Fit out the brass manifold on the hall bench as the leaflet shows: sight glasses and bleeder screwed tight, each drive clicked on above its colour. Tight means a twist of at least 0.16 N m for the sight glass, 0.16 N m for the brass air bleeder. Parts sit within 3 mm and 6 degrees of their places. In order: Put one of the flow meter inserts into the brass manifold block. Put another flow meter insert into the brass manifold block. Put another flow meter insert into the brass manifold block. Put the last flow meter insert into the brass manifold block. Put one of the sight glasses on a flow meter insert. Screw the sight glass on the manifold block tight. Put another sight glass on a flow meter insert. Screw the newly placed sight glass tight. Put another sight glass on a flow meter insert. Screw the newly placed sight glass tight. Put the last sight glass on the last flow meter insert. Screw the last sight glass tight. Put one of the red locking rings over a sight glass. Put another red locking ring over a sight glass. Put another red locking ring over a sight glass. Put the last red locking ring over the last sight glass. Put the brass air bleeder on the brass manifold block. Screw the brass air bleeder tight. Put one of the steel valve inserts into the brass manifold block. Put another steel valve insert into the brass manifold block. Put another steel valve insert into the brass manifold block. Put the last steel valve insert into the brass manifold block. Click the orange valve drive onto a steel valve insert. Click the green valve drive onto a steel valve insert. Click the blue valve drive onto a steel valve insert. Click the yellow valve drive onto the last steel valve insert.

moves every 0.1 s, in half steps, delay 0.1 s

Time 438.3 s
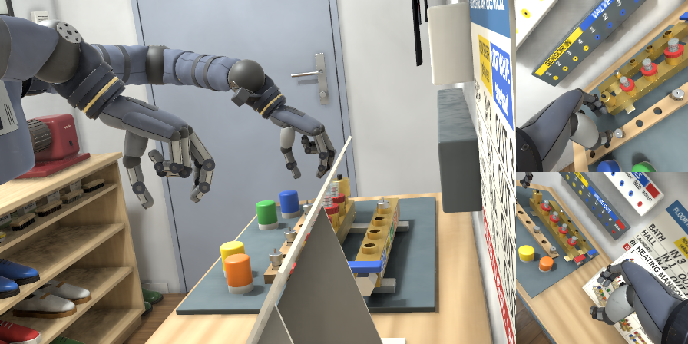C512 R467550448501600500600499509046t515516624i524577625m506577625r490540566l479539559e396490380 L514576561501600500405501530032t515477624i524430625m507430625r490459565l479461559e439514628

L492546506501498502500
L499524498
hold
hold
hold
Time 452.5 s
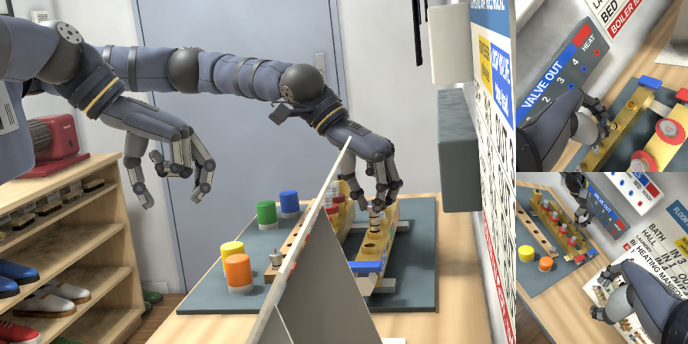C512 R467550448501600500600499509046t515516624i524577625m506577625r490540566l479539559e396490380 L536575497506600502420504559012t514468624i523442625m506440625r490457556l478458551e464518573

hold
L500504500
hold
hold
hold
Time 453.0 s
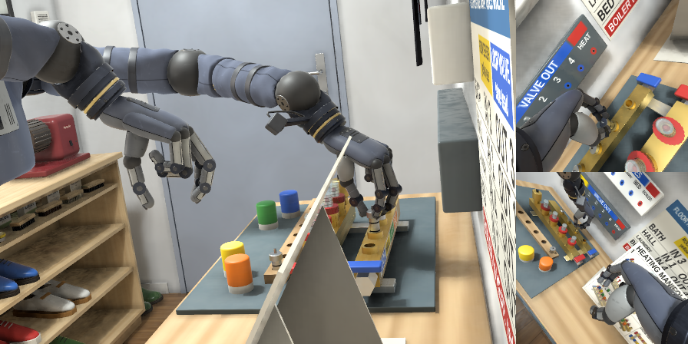C512 R467550448501600500600499509046t515516624i524577625m506577625r490540566l479539559e396490380 L536578497508600503420505559012t514468624i523442625m506440625r490457556l478458551e464519573

L500510500
L500522500
L497526500
L497524500t499491498i500503499m500506498
L498514501t500497499i500501499m500502499
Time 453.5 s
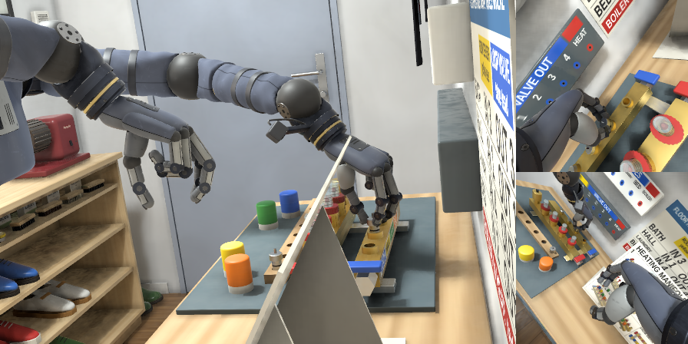C512 R467550448501600500600499509046t515516624i524577625m506577625r490540566l479539559e396490380 L536581497508600503420505559012t514468624i523442625m506440625r490457556l478458551e464521573

L498504501500498500500t500501500i500499500m500499500
Lt500502500i500498500m500498500
L500494500t500503500i500496500m500497500
L500482500t500504500i500496500m500496500
L496468501500504500500t501506500i500491501m500493500r500500503l501501504
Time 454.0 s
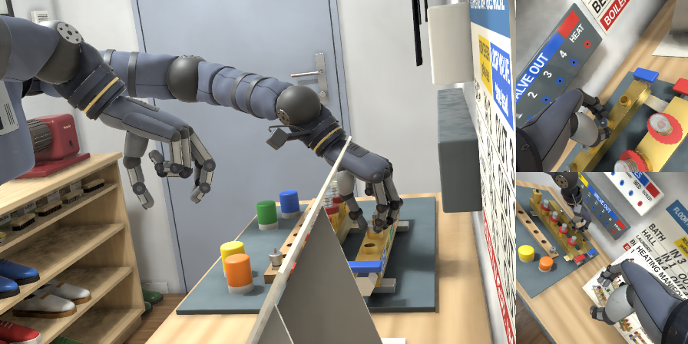C512 R467550448501600500600499509046t515516624i524577625m506577625r490540566l479539559e396490380 L535583497508600503419505559017t514471624i523440625m506437625r490457556l478458551e464522572

L481446502498512501500i500492501r500501504l500501503
L462428499500522503500r500502507l501502506e503458538
L436436498501528504500l500500503
L413456498499530506500i500499500r500499503l500500503
L403478498499530506500r500500502l500500502
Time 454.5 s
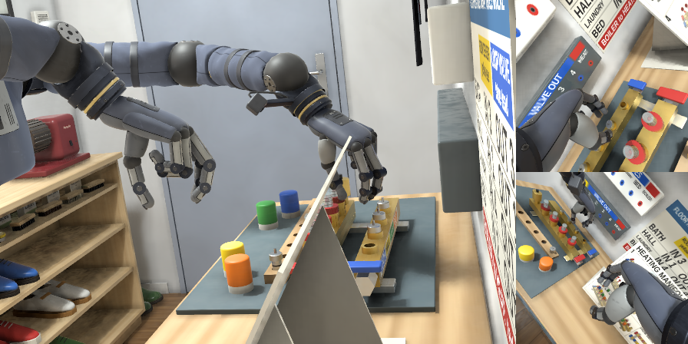C512 R467550448501600500600499509046t515516624i524577625m506577625r490540566l479539559e396490380 L527569496507600502429504570031t515476624i523430626m506430625r490459563l479460557e464514580

L402496499500530507500
L404518500500530507500e489506538
L413538501500528507500r500501501l501501501
L436562501500526507500
L463574501499522506500
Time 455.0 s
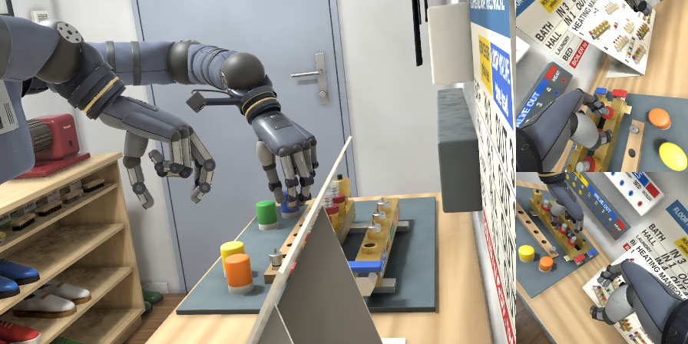C512 R467550448501600500600499509046t515516624i524577625m506577625r490540566l479539559e396490380 L501570496502600500451501587032t515477624i523430626m506430625r490460565l479461559e461515592

L483562498500512503500
L493542498
L499522498500502500500
L500506500
hold
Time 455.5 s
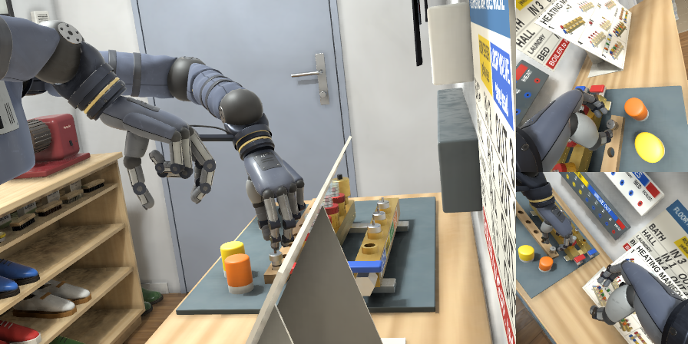C512 R467550448501600500600499509046t515516624i524577625m506577625r490540566l479539559e396490380 L496584496500600500460500592032t515477624i523430626m506430625r490460566l479461560e460523592

hold
hold
L500514500
L500526500
L500532500
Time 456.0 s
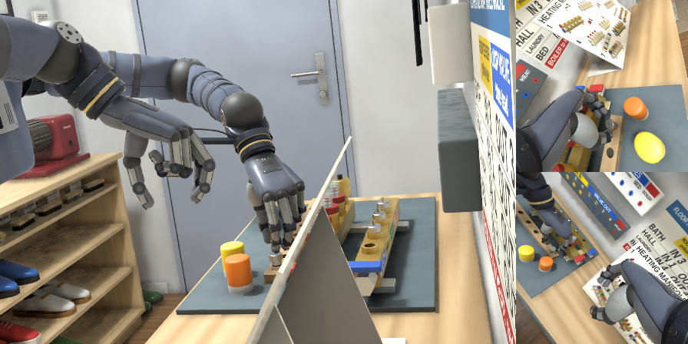C512 R467550448501600500600499509046t515516624i524577625m506577625r490540566l479539559e396490380 L496586496500600500460500592032t515477624i523430626m506430625r490460566l479461560e460523592

L502528499e501508492
L499520498
L500510500
hold
hold
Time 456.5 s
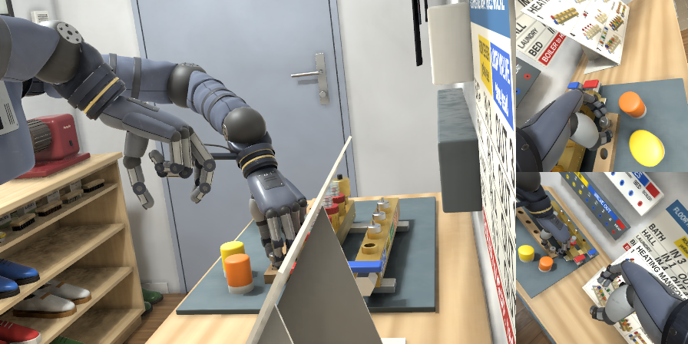C512 R467550448501600500600499509046t515516624i524577625m506577625r490540566l479539559e396490380 L496591496500600500460500592032t515477624i523430626m506430625r490460566l479461560e459526591

Lt500496500i500505500m500504500
Lm500505500
Lt500496500i500506500m500505500
Lt500496500i500506500m500505500
Li500506500m500505500
Lt500496500i500506500m500505500
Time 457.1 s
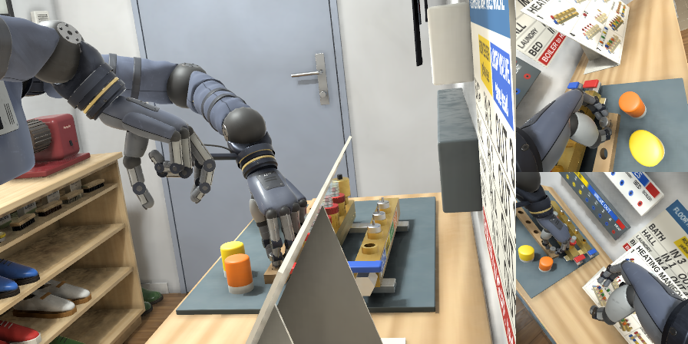C512 R467550448501600500600499509046t515516624i524577625m506577625r490540566l479539559e396490380 L496591496500600500460500592020t515472624i524437626m506436625r490460566l479461560e459526591

Lt500501500i500501500m500505500
L498498501t500499500i500502499m500501500
L498496501t501493498i499505498m500501499r500500499l500499499
L500492500t501487497i499506498m500502498r500500497l500500497
L500490500t501489497m500503498
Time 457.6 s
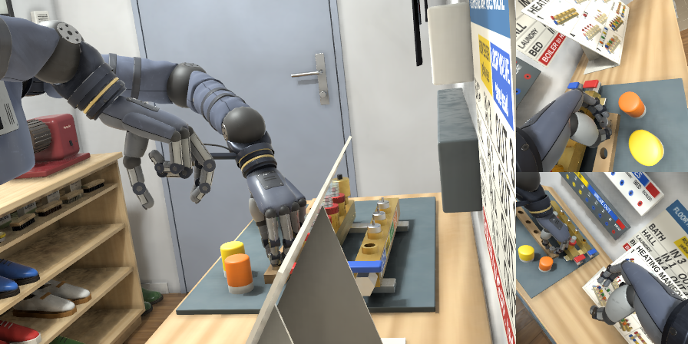C512 R467550448501600500600499509046t515516624i524577625m506577625r490540566l479539559e396490380 L496591496500600500460500592016t515472624i524440625m506440625r490460566l479461559e459526591

L500488500t501490497i499506498m500504498r500500497l501500497
L500486503i499507498r500500497
L500482503r500500497l501499498
L500480500r500500497l500500498
L500472500
